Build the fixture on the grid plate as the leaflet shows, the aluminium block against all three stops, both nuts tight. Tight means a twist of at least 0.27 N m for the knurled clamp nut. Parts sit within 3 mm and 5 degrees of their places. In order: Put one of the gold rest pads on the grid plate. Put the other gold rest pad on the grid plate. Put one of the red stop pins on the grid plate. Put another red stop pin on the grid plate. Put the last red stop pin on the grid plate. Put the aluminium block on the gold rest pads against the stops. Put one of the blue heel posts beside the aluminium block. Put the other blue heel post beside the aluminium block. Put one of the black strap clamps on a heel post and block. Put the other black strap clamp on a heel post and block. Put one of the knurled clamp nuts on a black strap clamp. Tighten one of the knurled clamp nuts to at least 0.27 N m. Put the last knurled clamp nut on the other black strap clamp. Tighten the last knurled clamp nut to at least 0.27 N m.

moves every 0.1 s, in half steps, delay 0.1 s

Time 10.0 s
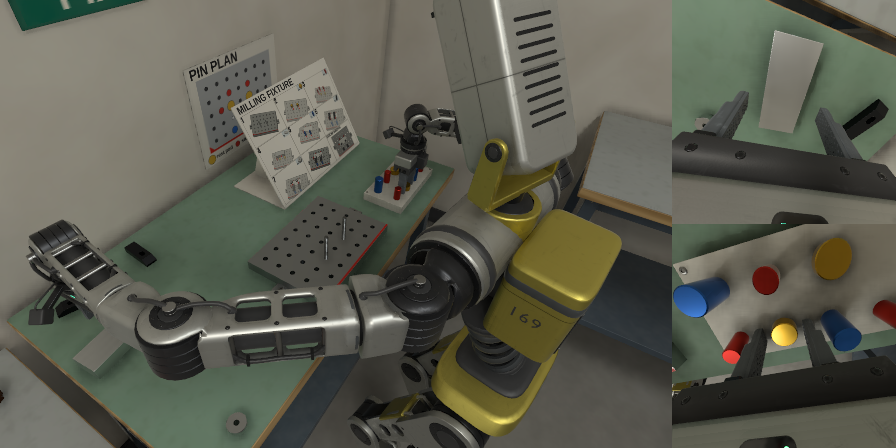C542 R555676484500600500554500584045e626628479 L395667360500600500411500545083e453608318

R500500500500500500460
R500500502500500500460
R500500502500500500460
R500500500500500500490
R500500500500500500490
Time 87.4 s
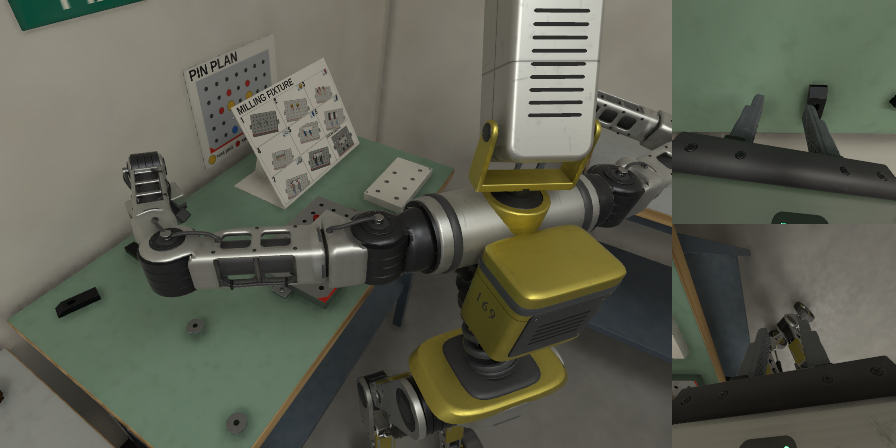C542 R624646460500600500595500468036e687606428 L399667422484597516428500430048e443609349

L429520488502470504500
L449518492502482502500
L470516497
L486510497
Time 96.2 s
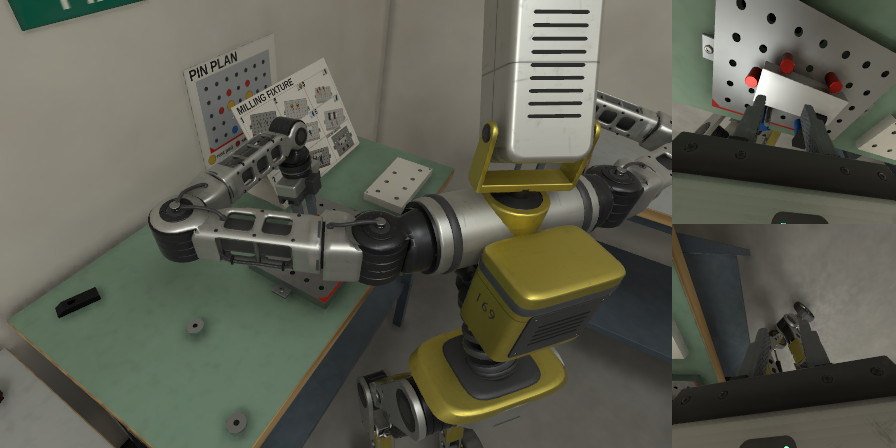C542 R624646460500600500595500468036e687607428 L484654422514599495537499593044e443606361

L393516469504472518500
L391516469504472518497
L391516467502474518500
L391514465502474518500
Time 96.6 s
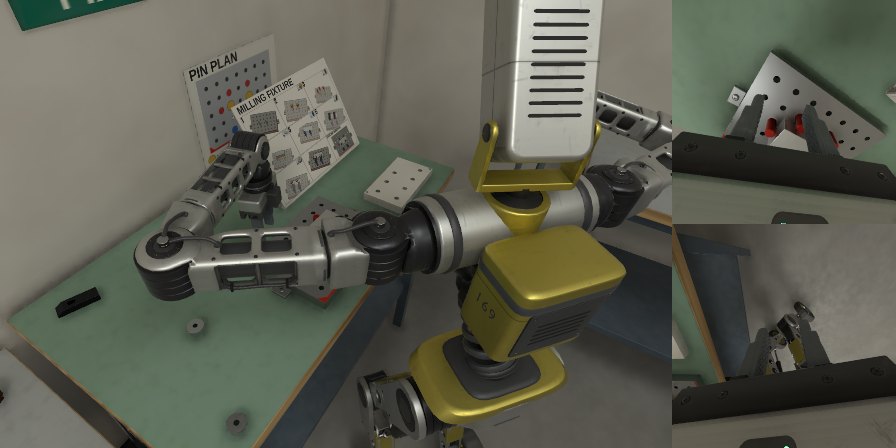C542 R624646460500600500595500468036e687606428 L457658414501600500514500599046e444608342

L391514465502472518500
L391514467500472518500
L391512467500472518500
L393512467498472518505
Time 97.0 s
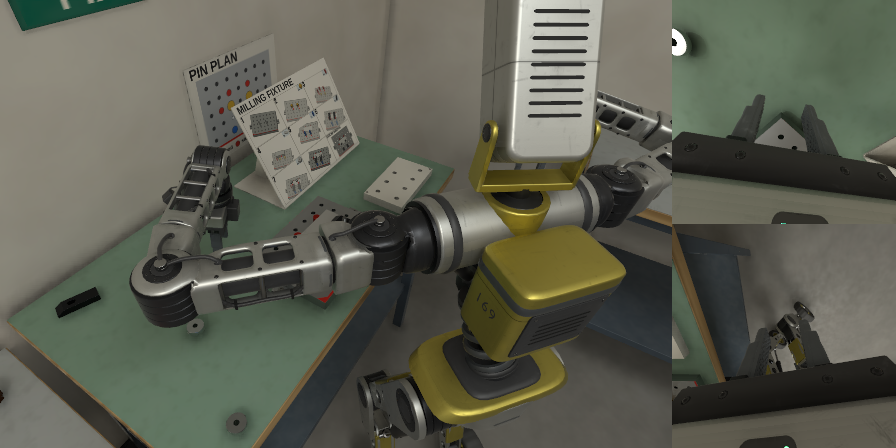C542 R624646460500600500595500468036e687606428 L436661408490599500496500600046e446608336

L393514465498472518500
L391516467498472518500
L391514465495472516497
L393514467493474517500
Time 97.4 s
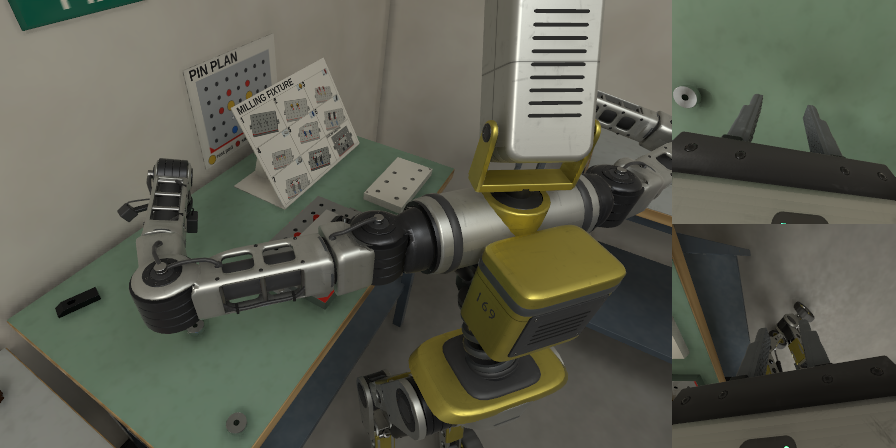C542 R624646460500600500595500468036e687606428 L409665399476597493472500596051e446608335

L395514467493474517500
L395514467493472517500
L395512465493472517500
L397512467493474515500
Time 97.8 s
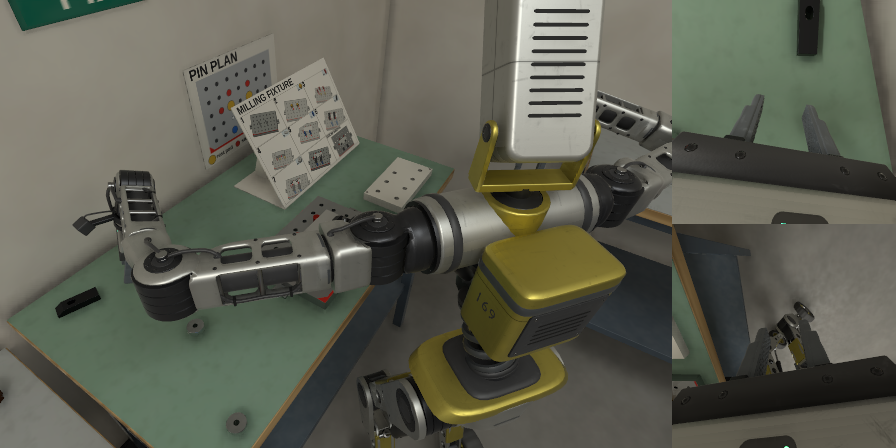C542 R624646460500600500595500468036e687606428 L388667392469594484455500589048e444609340

Re500502500 L403510470493478513500e492504569
L418512479495486510500e492504571
L443512489497494506500
Re500492498 L467514495e502508528
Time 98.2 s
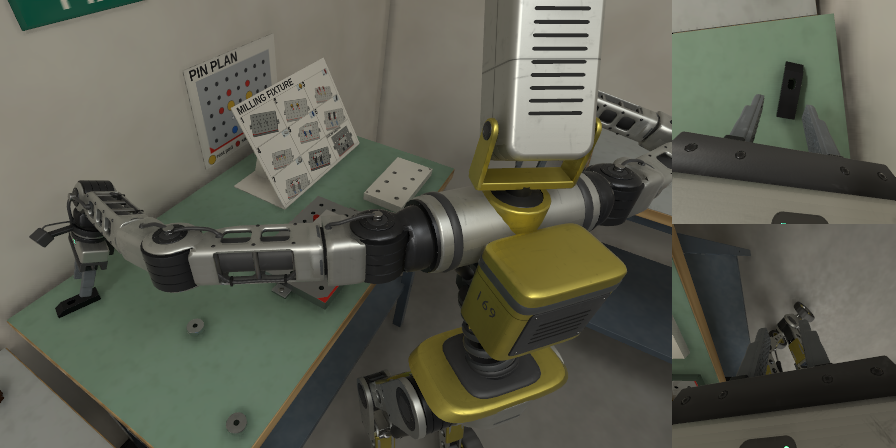C542 R624646460500600500595500468036e687607428 L367670384464590474441500581048e443610354

L486508499500500502500
hold
hold
hold
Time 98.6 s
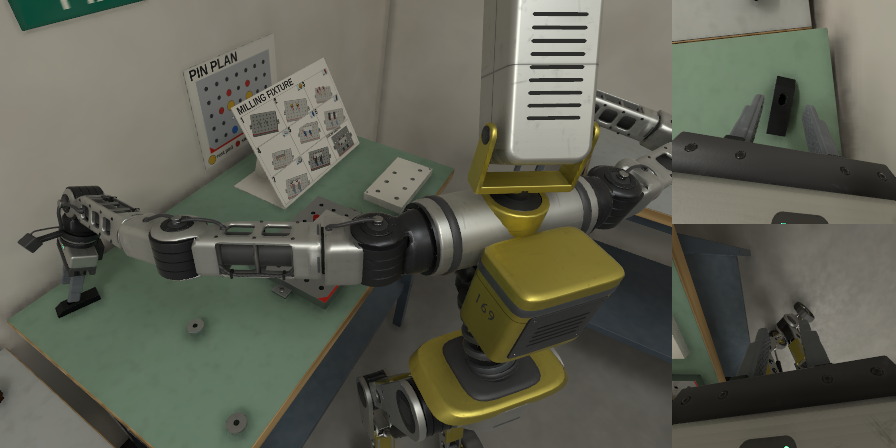C542 R624646460500600500595500468036e687606428 L363671383464589473440500580048e443611359

hold
L500510500
L500520500
L500530500
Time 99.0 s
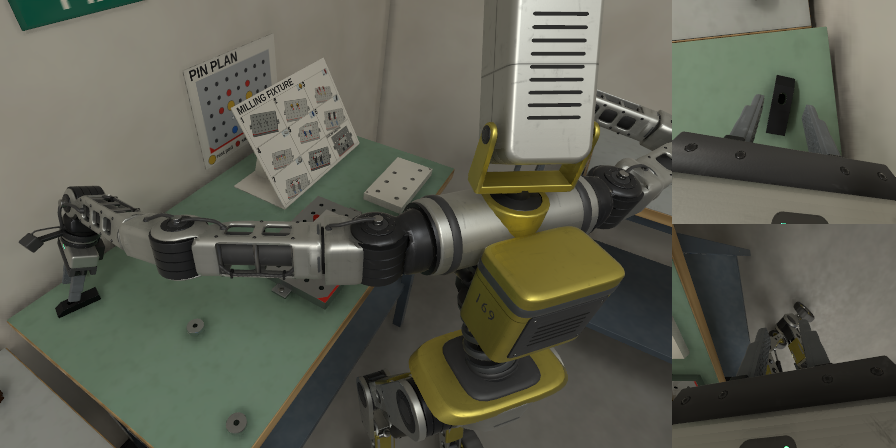C542 R624646460500600500595500468036e687606428 L363672383463589473440500580048e443612359

L500536498
L502532496
L502522496
L500510500
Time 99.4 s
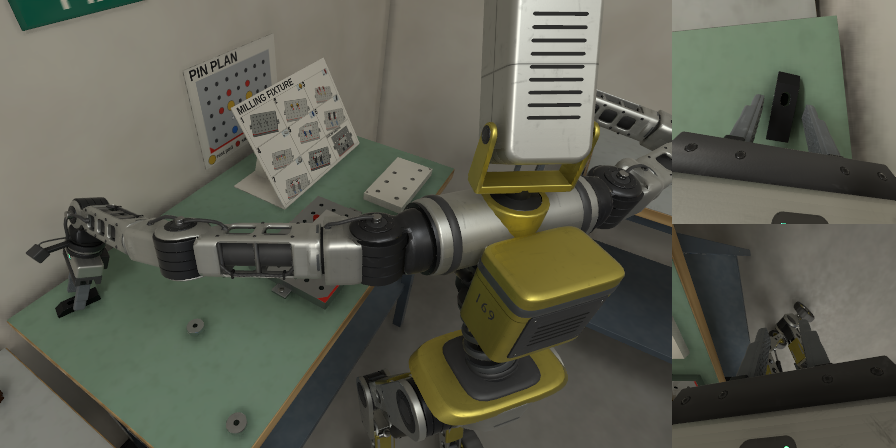C542 R624646460500600500595500468036e687606428 L363680383463589473440500580048e443614360

L500504500
hold
L500500500500498500460
L500500500500498500460
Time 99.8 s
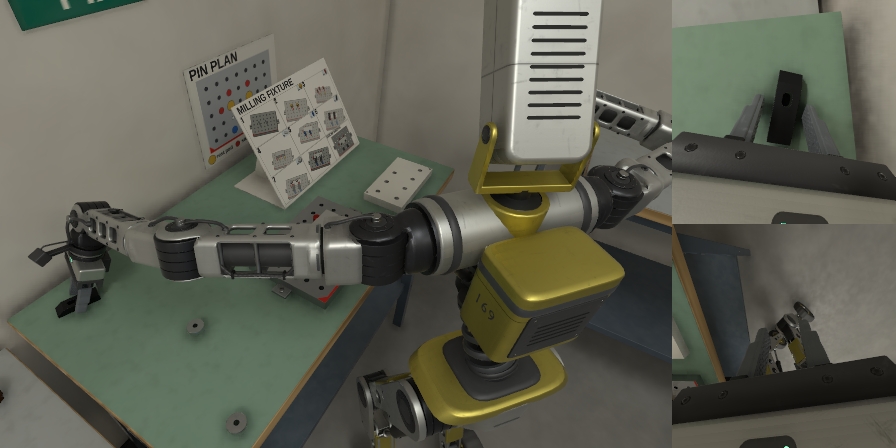C542 R624646460500600500595500468036e687606428 L363681383463589473440500580048e443615361

L500500500500500500461
L500500500
hold
hold
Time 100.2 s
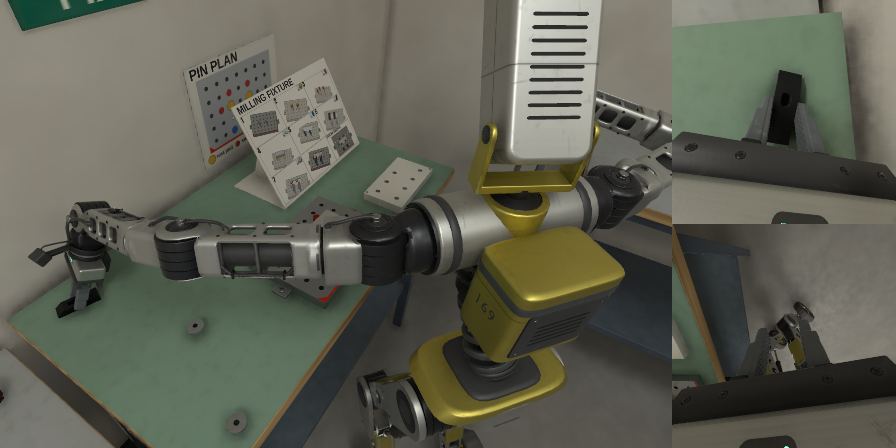C542 R624646460500600500595500468036e687606428 L363681383463589473440500580028e443615361

L512492505
L527484512500502500500
L550478522500508500500
L575478532500514500500
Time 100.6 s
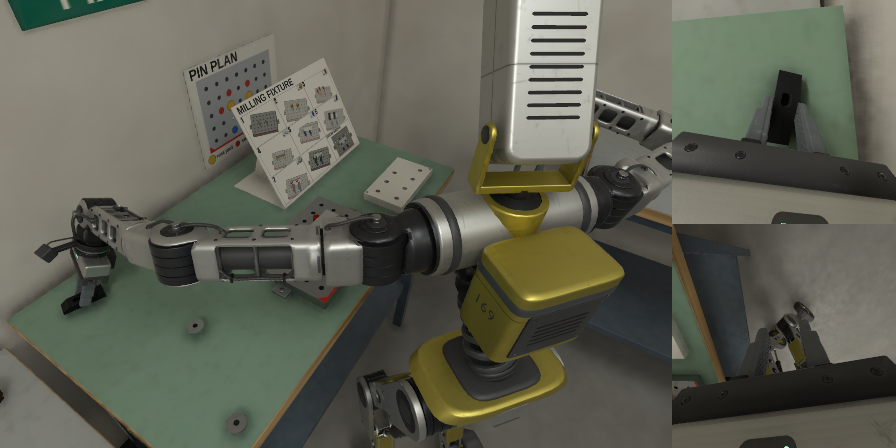C542 R624646460500600500595500468036e687606428 L369678386463589474442500581028e443612354

L592480540500522500500
L596480544500528498500
L596478546500530498500
L596478546500530498500
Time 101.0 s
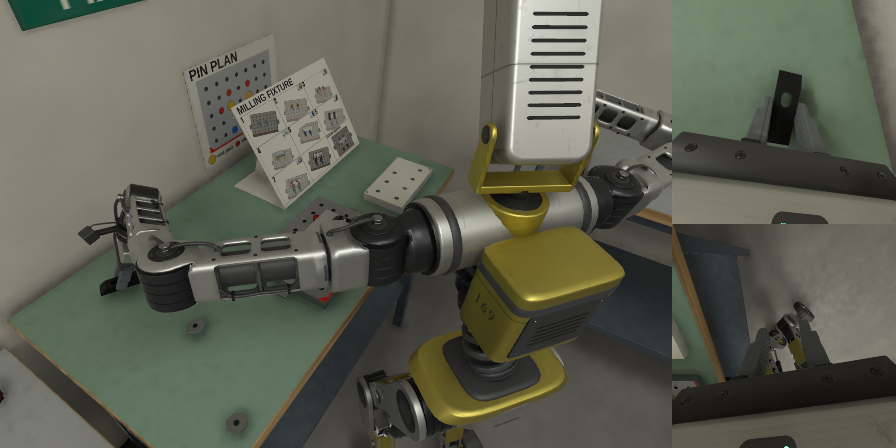C542 R624646460500600500595500468036e687606428 L390674395458589481459500591028e444610342

L596478546500530500500
L598480546500532500500
L598480546500532498500
L598480544500532498500
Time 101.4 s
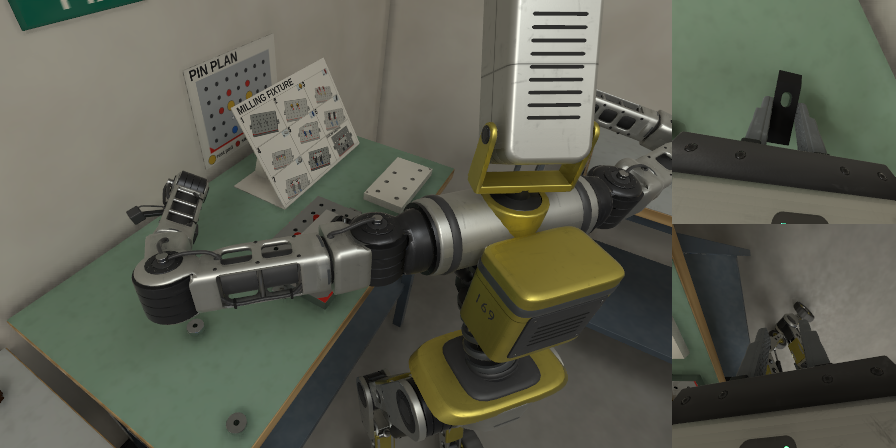C542 R624646460500600500595500468036e687606428 L408670403455589490479500598028e445610338

L598480546500532500500
L600480548500530500500
L601480550500530498500
L600480548500532498500e489496541
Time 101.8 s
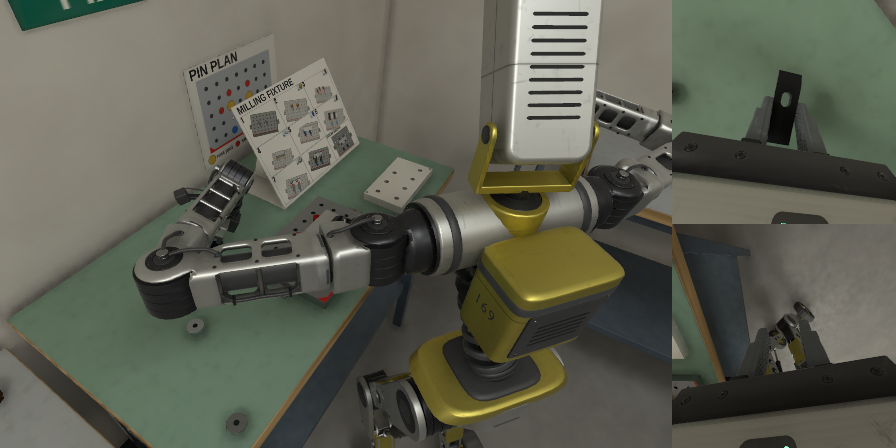C542 R624646460500600500595500468036e687606428 L433665414454589502505500600028e444610342

L600480546500532500500e490494547
L600482546500532500500e491496557
L600484546500532500500e494496567
L600482546500530500500
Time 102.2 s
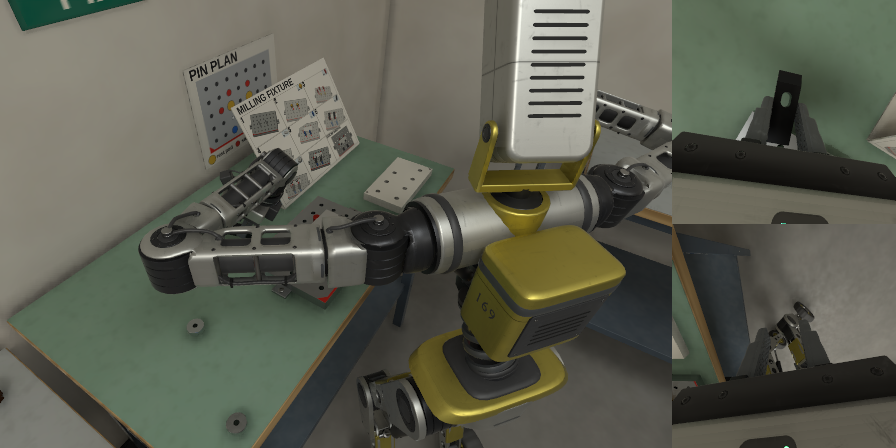C542 R624646460500600500595500468036e687605428 L455661424456589513529500596028e443609355

L600480544500530498500
L598480544500532498500
L600480542500532500500
L602480539500532500500
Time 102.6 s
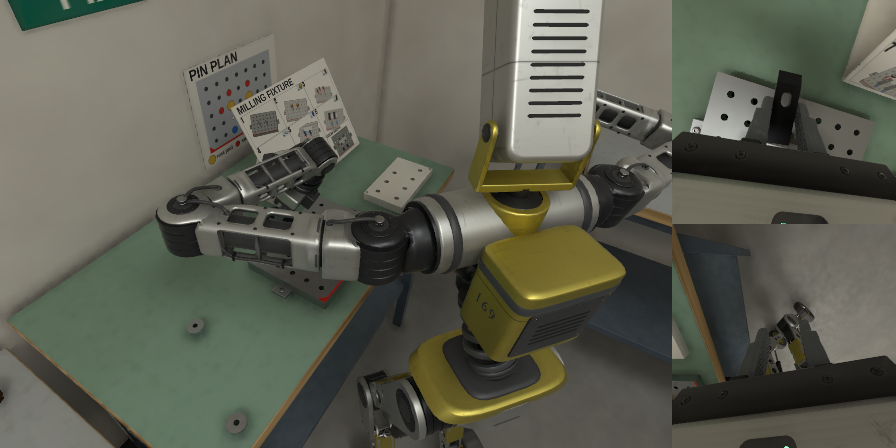C542 R624646460500600500595500468036e688605428 L474658433460589522548500588028e443608368

L604480537500534500500e528488590
L605478533500534500500e534484589
Re500504500 L607478527500532500500e542480589
L606480521500530498500
